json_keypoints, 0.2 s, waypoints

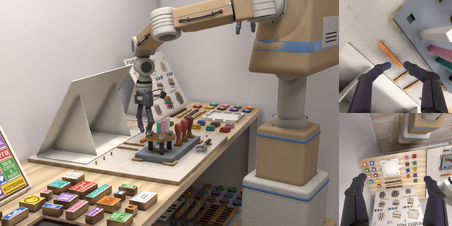R 287 -196 401, 0 0 -100, 0 100 0, 126, tips 0 -74 146, 0 74 147. L 440 304 60, 0 0 -100, -89 45 0, 26, tips 0 26 145, 0 -17 146. Base. Camera -598 1701 540, 54 -81 -23, -83 -56 1
{"right": {"points": [287.0, -195.6, 520.9, 286.6, -268.6, 400.9, 286.9, -122.5, 401.0], "thumb": [0.0, -74.4, 146.1], "index": [0.0, 73.6, 146.7]}, "left": {"points": [440.7, 304.1, 179.5, 419.6, 314.2, 59.6, 460.8, 293.2, 59.5], "thumb": [0.0, 25.6, 145.3], "index": [0.0, -17.3, 145.7]}, "base": [0.0, 0.0, 0.000]}

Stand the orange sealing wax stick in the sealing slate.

{"right": {"points": [286.9, -195.7, 520.9, 286.6, -268.7, 400.9, 286.8, -122.6, 400.9]}, "left": {"points": [439.2, 309.9, 178.6, 419.1, 314.4, 58.7, 458.5, 304.4, 58.6], "thumb": [0.0, 21.0, 145.9], "index": [0.0, -17.6, 145.8]}, "base": [0.0, -0.2, 0.000]}
